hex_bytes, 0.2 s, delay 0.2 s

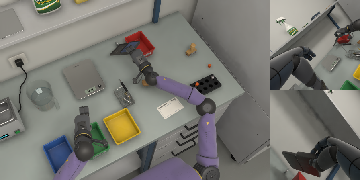R 21 1235 911, -30 57 77, -40 -81 44, 10, tips 17 29 105, 26 54 106, 7 54 106. L -162 1139 486, -9 89 44, 19 45 -87, 83, tips 16 11 104, 26 -92 107, 7 -92 107. Camera 1393, 3 87 49, 100 -4 0

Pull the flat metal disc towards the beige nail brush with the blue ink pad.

800800800800800800FFF800800800800800800800800800800800800800800800000800800800800800800800800800
